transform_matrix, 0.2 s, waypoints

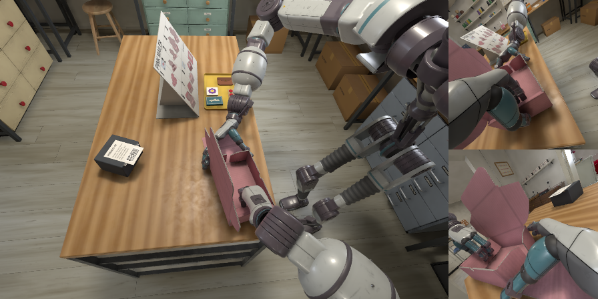R 578 -113 846, -4 91 -41, 99 9 10, 119, tips 33 -23 149, 34 159 138, 6 162 146. L 575 103 862, 0 0 -100, -3 100 0, 34, tips 21 -32 153, 30 -85 155, 6 -88 154. Base. Camera 774 295 1574, -21 -52 -83, -96 29 6
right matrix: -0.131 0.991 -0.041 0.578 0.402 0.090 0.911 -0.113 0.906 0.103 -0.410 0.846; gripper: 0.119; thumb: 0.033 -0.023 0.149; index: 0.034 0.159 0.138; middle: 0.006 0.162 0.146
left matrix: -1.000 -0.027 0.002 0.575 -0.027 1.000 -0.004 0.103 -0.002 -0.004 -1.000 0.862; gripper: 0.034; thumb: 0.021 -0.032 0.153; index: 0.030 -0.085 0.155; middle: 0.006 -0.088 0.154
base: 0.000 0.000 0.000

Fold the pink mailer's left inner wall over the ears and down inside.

right matrix: -0.130 0.991 -0.041 0.578 0.402 0.090 0.911 -0.113 0.906 0.103 -0.410 0.846; index: 0.034 0.160 0.137; middle: 0.006 0.161 0.147
left matrix: -1.000 -0.026 0.003 0.575 -0.026 1.000 -0.003 0.103 -0.003 -0.003 -1.000 0.861; gripper: 0.017; thumb: 0.019 -0.041 0.155; index: 0.031 -0.078 0.155; middle: 0.005 -0.079 0.156
